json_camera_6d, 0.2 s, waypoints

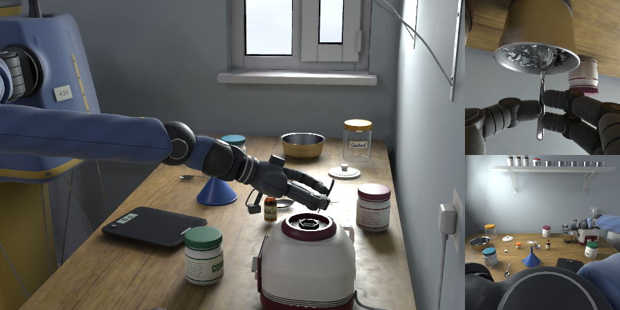R 202 96 1283, 90 34 27, -17 -29 94, 0, tips 0 -13 159, 15 8 160, -15 9 161. Base. Camera 618, -2 -95 -30
{"arm": {"position": [0.202, 0.096, 1.283], "rotation": [-0.399, 0.893, 0.207, -0.169, -0.294, 0.941], "gripper": 0.000, "thumb": [0.000, -0.013, 0.159], "index": [0.015, 0.008, 0.160], "middle": [-0.015, 0.009, 0.161]}, "base": [0.000, 0.000, 0.000]}

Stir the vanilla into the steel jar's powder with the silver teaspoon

{"arm": {"position": [0.191, 0.097, 1.282], "rotation": [-0.398, 0.894, 0.208, -0.170, -0.295, 0.940], "gripper": 0.000, "thumb": [0.000, -0.006, 0.154], "index": [0.015, 0.005, 0.159], "middle": [-0.015, 0.005, 0.159]}, "base": [0.000, 0.000, 0.000]}
